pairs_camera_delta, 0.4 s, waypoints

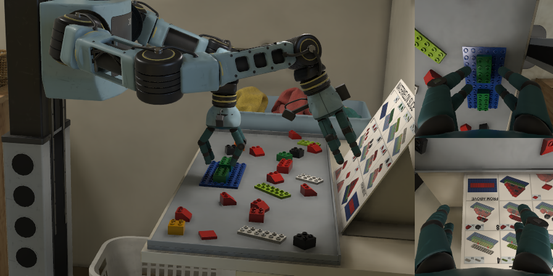R 291 17 1452, 45 88 16, 13 -25 96, 112, tips 19 -66 131, 19 66 131, -19 66 131, -19 -66 131. L 37 49 1715, -3 97 26, -99 -7 13, 45, tips 18 32 132, 19 -29 132, -19 -29 132, -19 29 132. Base. Camera 559, 3 -97 -26

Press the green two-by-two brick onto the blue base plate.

R: position x=+0 y=+0 z=+0 thumb thumb_x=+0 thumb_y=+0 thumb_z=+0 index index_x=+0 index_y=+0 index_z=+0 middle middle_x=+0 middle_y=+0 middle_z=+0 ring ring_x=+0 ring_y=+0 ring_z=+0 | L: position x=+3 y=-15 z=+4 rotation rx=+0.1 ry=+0.0 rz=+0.1 grip=+15 thumb thumb_x=+0 thumb_y=+6 thumb_z=-1 index index_x=+0 index_y=-9 index_z=+0 middle middle_x=+0 middle_y=-9 middle_z=+0 ring ring_x=+0 ring_y=+9 ring_z=+0 | base forward=+0 left=+0 turn_left=+0.0
